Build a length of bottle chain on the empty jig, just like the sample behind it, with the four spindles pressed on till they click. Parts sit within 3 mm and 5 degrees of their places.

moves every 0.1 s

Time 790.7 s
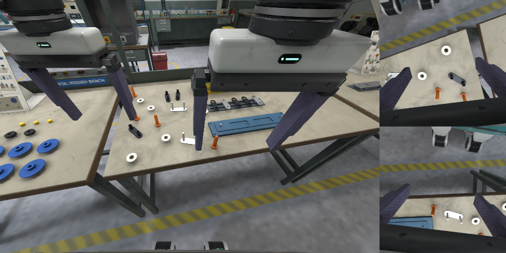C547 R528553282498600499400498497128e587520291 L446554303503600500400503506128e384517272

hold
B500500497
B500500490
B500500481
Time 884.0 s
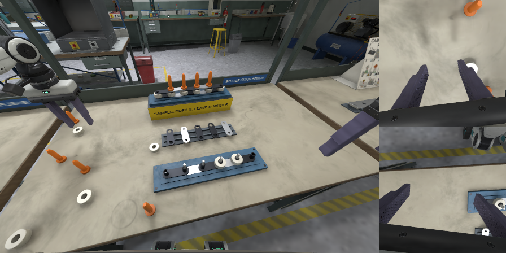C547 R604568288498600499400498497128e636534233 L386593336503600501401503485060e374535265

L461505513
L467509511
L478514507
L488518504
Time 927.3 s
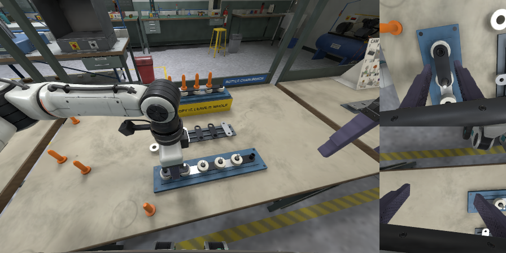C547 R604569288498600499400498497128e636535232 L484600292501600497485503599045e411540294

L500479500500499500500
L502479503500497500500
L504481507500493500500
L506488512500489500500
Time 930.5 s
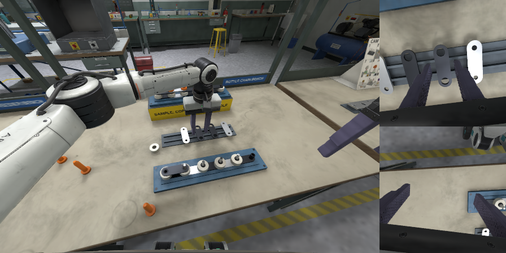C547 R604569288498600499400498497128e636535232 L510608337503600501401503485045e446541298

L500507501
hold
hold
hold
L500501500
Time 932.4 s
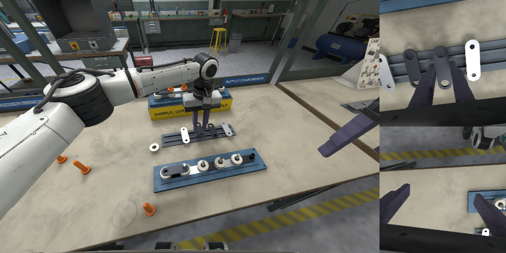C547 R604569288498600499400498497128e636535232 L510603337503600501401503486028e446539298

L502477494500507500500
L502484490500511500500
L502492487500514500500
L502496486500516500500
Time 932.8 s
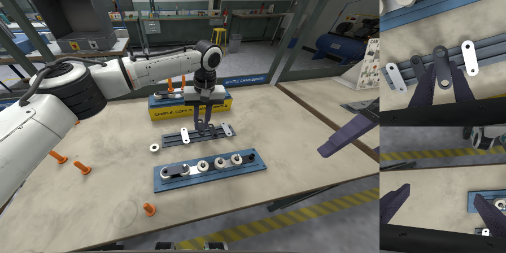C547 R604570288498600499400498497128e636535232 L510596333503600501400503501028e444535298

L503497484500518500500
L503497483500518500500
L503497484500518500500
L503497484499518500500
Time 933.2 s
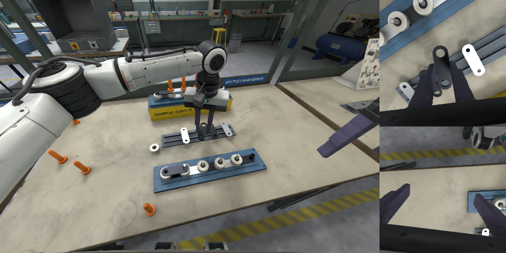C547 R604570288498600499400498497128e636535232 L511595326503600500404503529028e442535299

L504498484499518500500
L504499484500517500500e499496500
L503499484500517500500
L503498485500518500500
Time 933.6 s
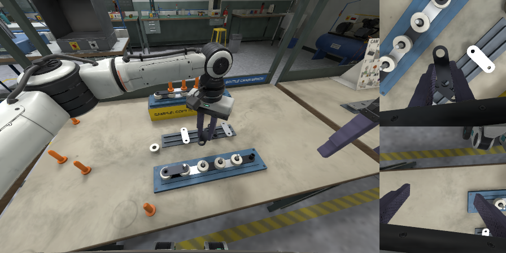C547 R604570288498600499400498497128e636535232 L512594319503600499415503553028e441534299

L503498485499518500500
L503498485499517500500
L503499484500517500500
L502499484500518500500
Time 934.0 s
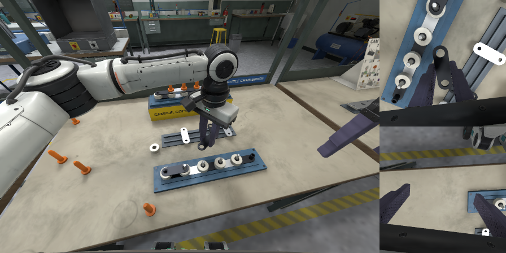C547 R604569288498600499400498497128e636535232 L513593312503600498433503574028e441534298

L502498484500518500500
L503497484500518500500
L504497484500518500500
L505498484499518500500
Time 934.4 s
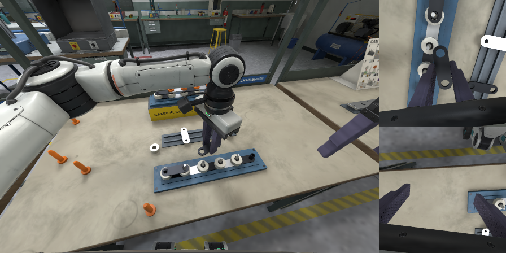C547 R604569288498600499400498497128e636535232 L514592306502600498456503590028e441534299

L505499485499517500500e504497499
L503501486500515500500
L501502487500514500500
L501505490500510500500
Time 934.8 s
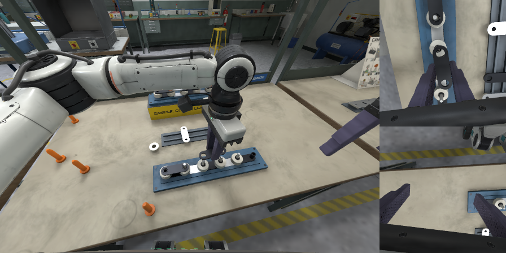C547 R603568288498600499400498497128e635534233 L515591300502600497479503598028e442532298

L501510494500506500500
L501511498500503500500
L501511500
L500510500
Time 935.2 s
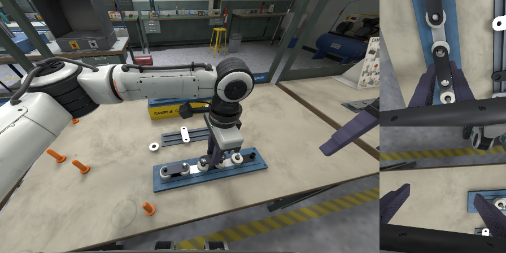C547 R603568288498600499400498497128e635534233 L515595299501600497485503599028e442535298

L500509500
L500508500
L501507500
L501504499
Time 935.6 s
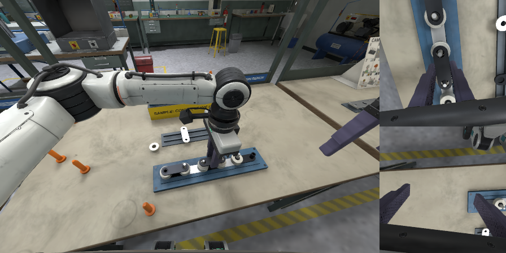C547 R603568288498600499400498497128e636534233 L515599299501600497485503599028e442537299

L500502499
hold
hold
L500500500
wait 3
L500500500
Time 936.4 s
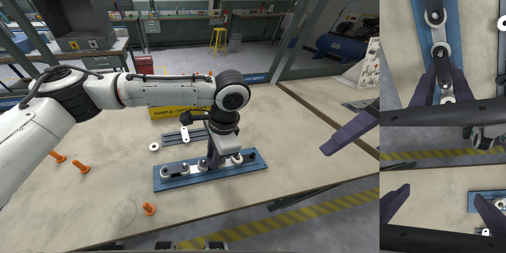C547 R604568288498600499400498497128e635534233 L515600298501600497485503599028e442537299

L499502500
L499503500
L499503500
L500504500
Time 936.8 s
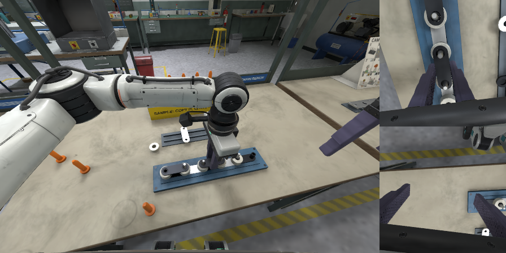C547 R603568288498600499400498497128e635534233 L515601298501600497485503599028e442538299

hold
hold
hold
L500500501
L500501501
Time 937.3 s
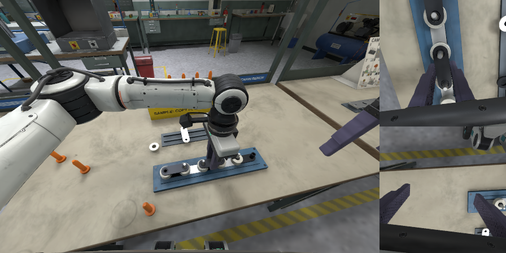C547 R603568288498600499400498497128e635534233 L515602299501600497485503599028e442538299

hold
hold
L500501500500500500517
hold
hold
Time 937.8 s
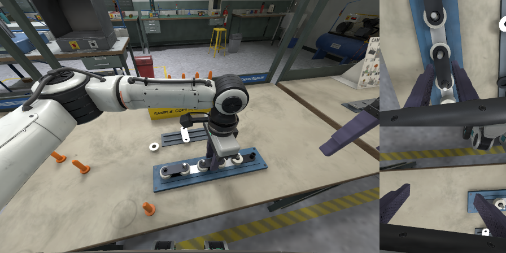C547 R603568288498600499400498497128e635534233 L515602299501600497485503599045e442538299

hold
hold
hold
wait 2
L500496501
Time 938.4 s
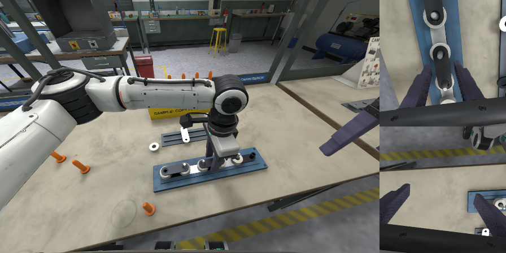C547 R604568288498600499400498497128e635534233 L515602298501600497485503599045e442538299

L500491501
L500484500
L500478500500499500500
L499476502500496500500
